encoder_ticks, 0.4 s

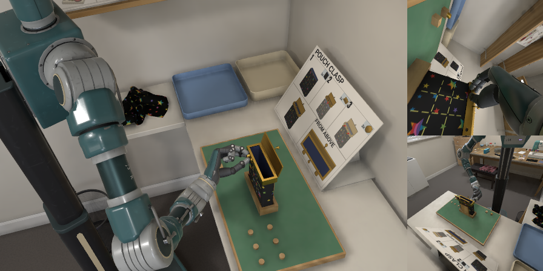R joints -17 48 -42 97 60 53 -106, 411 -226 179, 93 -36 0, 35 90 26, 5, tips 15 37 124, 24 57 125, 6 56 125, -10 41 59, -21 41 53. Torso joints 905. Base. Camera -58 -823 1066, 34 61 -72, 82 -57 -9
1858,2597,1569,3156,2730,2650,846,5,15,37,124,24,57,125,6,56,125,-10,41,59,-21,41,53,905,0,0,2048

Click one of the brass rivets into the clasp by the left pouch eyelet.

1868,2594,1547,3140,2719,2681,843,0,15,42,122,23,54,124,6,52,124,-10,42,59,-21,40,54,906,0,0,2048
